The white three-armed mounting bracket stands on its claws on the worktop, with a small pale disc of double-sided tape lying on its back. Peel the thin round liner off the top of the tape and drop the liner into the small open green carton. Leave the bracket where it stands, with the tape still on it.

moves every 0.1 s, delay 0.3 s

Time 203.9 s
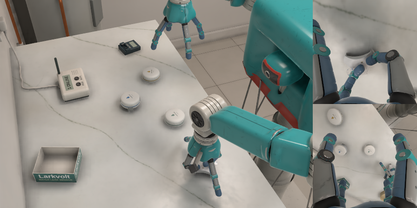C544 R516643457500600500533500406126t500427623i572500623m500572623r428500623e510623521 L530701391500600500407500464009t500512611i593500611m500490610r404500609e578627339

L500499500
Lm500497503
L498500499
L497500499
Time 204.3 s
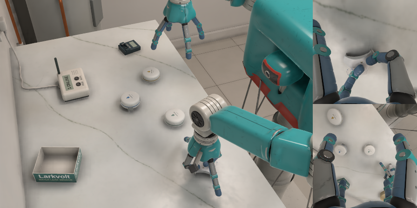C544 R516643457500600500533500406126t500427623i572500623m500572623r428500623e510623521 L530701391500600500407500464010t500512611i593500611m500489610r404500609e578627339

L496500499
L496500499
L496500498
L496500498
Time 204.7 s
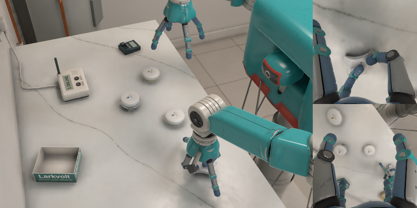C544 R516643457500600500533500406126t500427623i572500623m500572623r428500623e510623521 L529701391500600500407500464011t500512611i593500611m500488611r404500609e578627340

L496501499
L497501499
L498500499
L499500499
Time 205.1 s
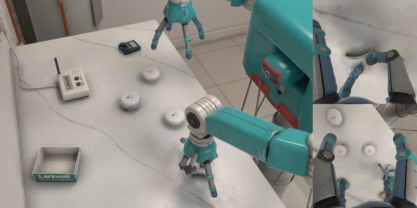C544 R516643457500600500533500406126t500427623i572500623m500572623r428500623e510623521 L527701390500600500407500464011t500512611i593500611m500488611r404500609e577628340

hold
L500499500
L500497500
L500496501
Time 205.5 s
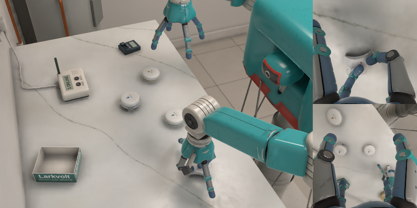C544 R516643457500600500533500406126t500427623i572500623m500572623r428500623e510623521 L526701390500600501407500464011t500512611i593500611m500488611r404500609e577628340

L501494501m500499501
L501492501m500501499
L501493500
L501496500m500502498
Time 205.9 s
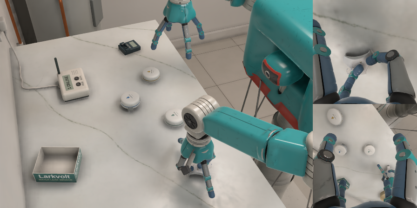C544 R516643457500600500533500406126t500427623i572500623m500572623r428500623e510623521 L526700389500600500407500464012t500512611i593500611m500487613r404500609e577628340

Lm500501499
hold
hold
hold
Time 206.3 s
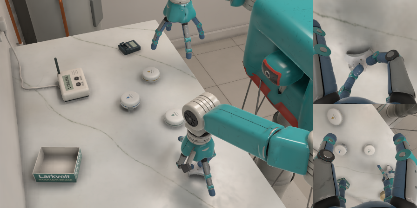C544 R516643457500600500533500406126t500427623i572500623m500572623r428500623e510623521 L526698389500600500407500464011t500512611i593500611m500487612r404500609e577627340

hold
hold
hold
hold
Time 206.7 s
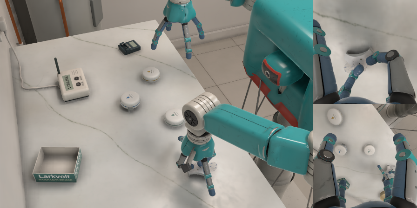C544 R516643457500600500533500406126t500427623i572500623m500572623r428500623e510623521 L526698390500600500407500464011t500512611i593500611m500488611r404500609e577627340

hold
hold
hold
hold
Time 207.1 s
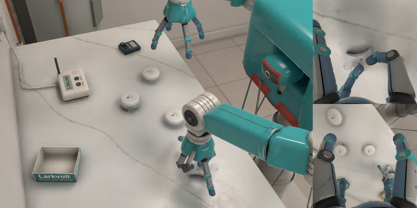C544 R516643457500600500533500406126t500427623i572500623m500572623r428500623e510623521 L526698390500600500407500464011t500512611i593500611m500488611r404500609e577627340

L502497501500495500500t500504500m500496499
L504495502500490500500t500510500m500490499
L507493502500486500500m500491500
L509492503500483500500
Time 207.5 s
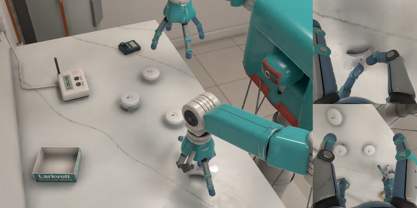C544 R516643457500600500533500406126t500427623i572500623m500572623r428500623e510623521 L526698390500600500407500464011t500512611i593500611m500488611r404500609e577627340

L510492503500481500500
L510493503499481500500
L510494503499481500500m500499500
L510494504500482500500
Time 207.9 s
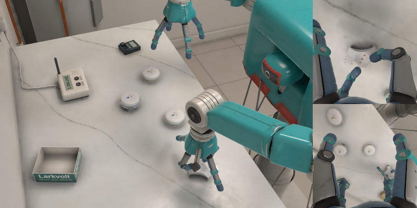C544 R516643457500600500533500406126t500427623i572500623m500572623r428500623e510623521 L528696390500600501414500450027t500521611i593500611m500480611r404500609e578625340

L511495504500482500500
L511495503500481500500
L511496503500481500500
L511497504500482499500
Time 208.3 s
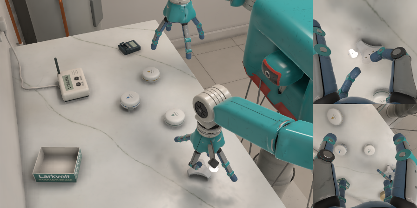C544 R516643457500600500533500406126t500427623i572500623m500572623r428500623e510623521 L532694392499600500433500425030t500522611i593500611m500479611r404500609e580622339

L511500504500482499500
L510503503500481500500e501496501
L507506502500481500500
L505508501499482500500
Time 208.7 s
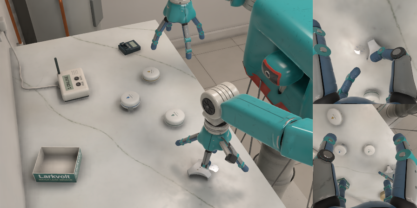C544 R516643457500600500533500406126t500427623i572500623m500572623r428500623e510623521 L537693393500600500457500410031t500522611i593500611m500478611r404500609e581620338

L502508501500482500500
L501506501500482500500
L501504500500484500500
L501503500500488500500
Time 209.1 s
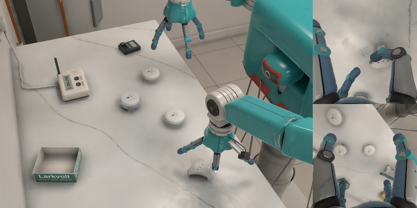C544 R516643457500600500533500406126t500427623i572500623m500572623r428500623e510623521 L540696394500600500483500401031t500522611i593500611m500478611r404500609e581620339

L501506501500493500500
L501509501
L501509500
L501506500
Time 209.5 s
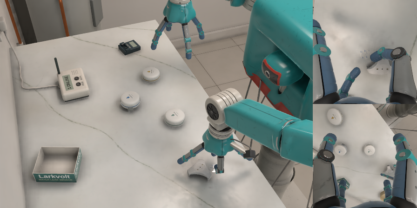C544 R516643457500600500533500406126t500427623i572500623m500572623r428500623e510623521 L540699394500600500507500400031t500522611i593500611m500478611r404500609e581621339

L501503500
hold
hold
hold
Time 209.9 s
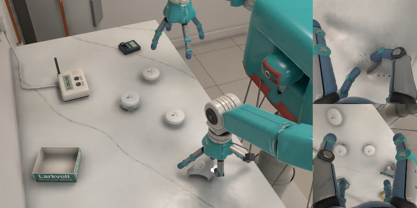C544 R516643457500600500533500406126t500427623i572500623m500572623r428500623e510623521 L540703394500600500509500400031t500522611i593500611m500478611r404500609e580623339

hold
hold
L501497500
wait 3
L499502501t500495500i503500497m500505500
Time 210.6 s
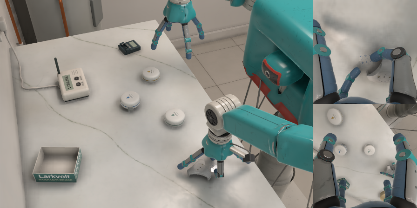C544 R516643457500600500533500406126t500427623i572500623m500572623r428500623e510623521 L540703394500600500509500400031t500522611i593500611m500478611r404500609e580623339

L498505501
L499504501t500495500m500505500
L500502501t500496500m500505500
Lt500497500
Lt500499499m500503498
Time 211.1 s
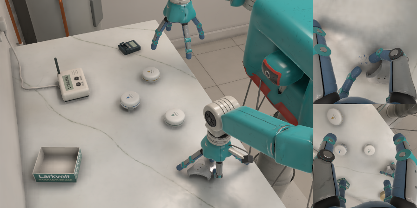C544 R516643457500600500533500406126t500427623i572500623m500572623r428500623e510623521 L539705394500600500509500400023t500518611i593500612m500482611r404500609e579624339

Lt500493495i502500499m500512492r501500501
Lt500498499i503500497m500504498r500500499
Lt500494497i501500499m500509495r502500501
Lt500502503i503500497m500495504r498500498
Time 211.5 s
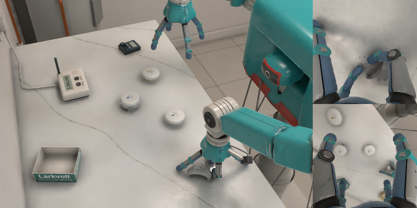C544 R516643457500600500533500406126t500427623i572500623m500572623r428500623e510623521 L539706394500600500509500400016t500515610i593500612m500486610r404500609e578625339

hold
Lr497500497
Lt500502501r497500497
L501499500r497500497
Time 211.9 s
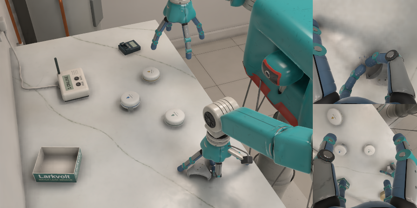C544 R516643457500600500533500406126t500427623i572500623m500572623r428500623e510623521 L539706394500600500509500400006t500511609i595500610m500491608r407500612e578625339

L501500500r497500497
hold
L501500501
hold
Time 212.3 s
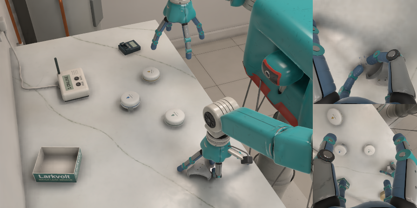C544 R516643457500600500533500406126t500427623i572500623m500572623r428500623e510623521 L539706394500600500509500400013t500514611i596500608m500487611r407500611e579625339

Lr498500498
Lt500500501m500499501r497500498
hold
Lr497500497
Lr497500498
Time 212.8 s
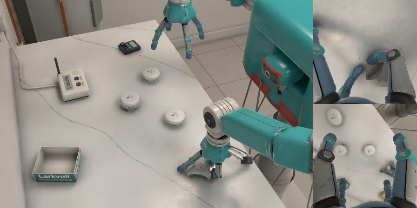C544 R516643457500600500533500406126t500427623i572500623m500572623r428500623e510623521 L539706394500600500509500400013t500514611i596500608m500487611r407500611e578625339

hold
Lt500501501
hold
Lm500498501
L501499500
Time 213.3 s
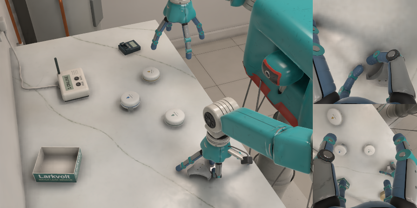C544 R516643457500600500533500406126t500427623i572500623m500572623r428500623e510623521 L539706394500600500509500400013t500513611i596500608m500487611r403500608e578625339

L501497500
L501496500
L501496500m500500501
Lt500504500m500496500
L501498500t500506500m500495500
Lm500495499
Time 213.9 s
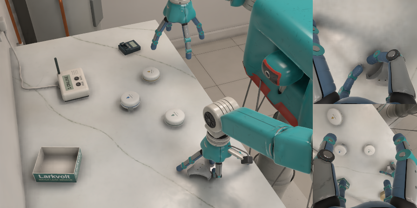C544 R516643457500600500533500406126t500427623i572500623m500572623r428500623e510623521 L539706394500600500509500400015t500514611i596500608m500485611r405500609e579625339

hold
L501498500
hold
hold
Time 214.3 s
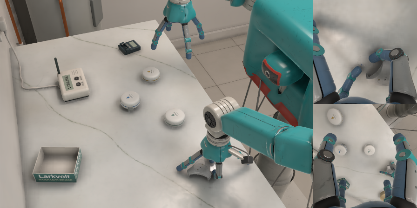C544 R516643457500600500533500406126t500427623i572500623m500572623r428500623e510623521 L539706394500600500509500400024t500519612i596500608m500481611r405500609e579625339

L501500500
L501501500
L501501501
L501501501
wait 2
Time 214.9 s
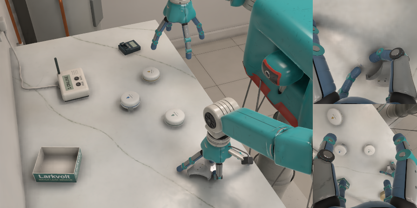C544 R516643457500600500533500406126t500427623i572500623m500572623r428500623e510623521 L539706394500600500509500400027t500520612i596500608m500480611r405500609e579625339

hold
Lt500501500
hold
hold
Lt500501501m500499501
hold
hold
L501499500
L501498500
hold
Lm500499501
L501498500t500500501
Lm500499501
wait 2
L500498501
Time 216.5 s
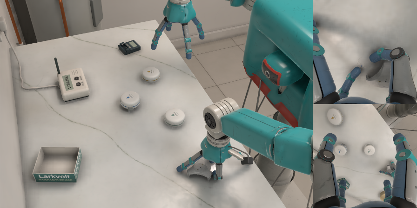C544 R516643457500600500533500406126t500427623i572500623m500572623r428500623e510623521 L539706394500600500509500400027t500520611i596500608m500480611r405500609e579625339

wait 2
Lt500496500m500505500r499500499
Lt500498498i499500501m500503498r500500499
Li497500503m500503498r501500501
Lt500498499m500503499r501500501
Li495500504r501500500
Li497500502r501500500
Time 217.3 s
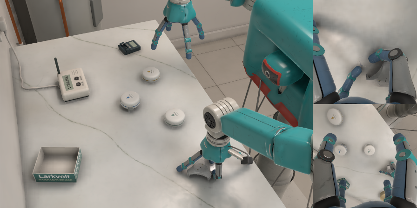C544 R516643457500600500533500406126t500427623i572500623m500572623r428500623e510623521 L539706394500600500509500400022t500518611i596500608m500482611r406500610e578625339

hold
Lt500499500i498500501r503500502
Lm500501500r502500502
Lt500500501i505500496m500500501r497500498
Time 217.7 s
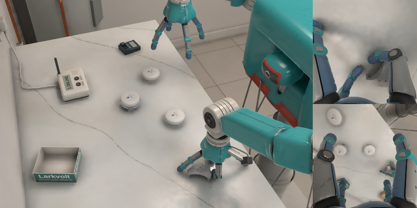C544 R516643457500600500533500406126t500427623i572500623m500572623r428500623e510623521 L539706394500600500509500400019t500516610i591500612m500485611r407500611e578625339

hold
L501497500r496500496
Lm500499500r498500498
L501498501t500501500m500498500
L501498502t500504500m500495500
Lm500496500
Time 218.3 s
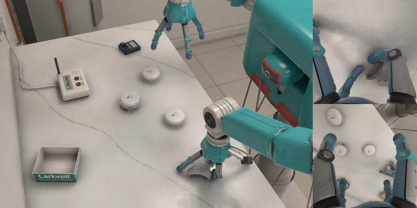C544 R516643457500600500533500406126t500427623i572500623m500572623r428500623e510623521 L539706394500600500509500400018t500516611i595500609m500485611r405500609e579625339

hold
hold
hold
L501500500
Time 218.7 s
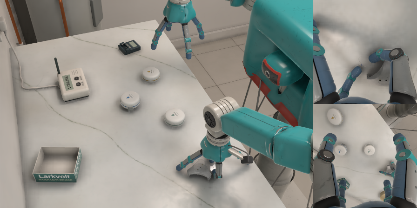C544 R516643457500600500533500406126t500427623i572500623m500572623r428500623e510623521 L539706394500600500509500400025t500520611i596500609m500481611r404500608e578625339

hold
L501500500
hold
Lt500498500m500502500
Lt500498499m500502499r501500501
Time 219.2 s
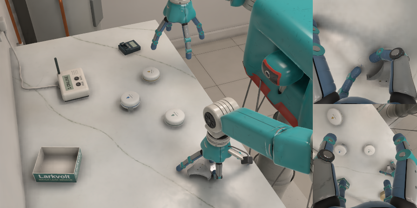C544 R516643457500600500533500406126t500427623i572500623m500572623r428500623e510623521 L539706394500600500509500400026t500520611i596500609m500480611r404500608e578625339

Li498500502r502500502
Li497500503m500502499r503500503
Li496500504r504500503
Li496500503r505500504
Li499500501
Lt500499500
Li499500501
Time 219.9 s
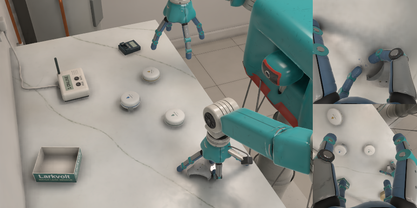C544 R516643457500600500533500406126t500427623i572500623m500572623r428500623e510623521 L539707394500600500509500400022t500518610i593500611m500483610r406500610e578625339

Li499500500
hold
hold
Li501500499r502500502
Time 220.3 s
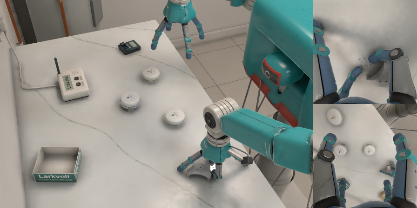C544 R516643457500600500533500406126t500427623i572500623m500572623r428500623e510623521 L539706394500600500509500400022t500518611i593500612m500483610r407500611e578625339

Lr501500500
Lt500501500i501500499m500499500r501500500
Lt500502500m500498500r500500499
Lr500500501
Lr501500501
L500498500r501500501
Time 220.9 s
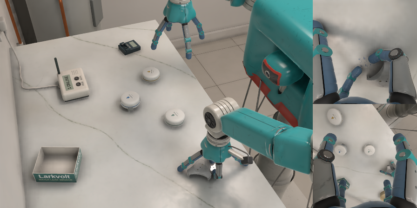C544 R516643457500600500533500406126t500427623i572500623m500572623r428500623e510623521 L539706394500600500509500400022t500518611i591500613m500483610r407500611e578625339

Li502500499
Lt500499500i506500495r497500498
Lt500498500i504500496m500501500r499500500
Li502500498r502500501
Li499500501r503500502
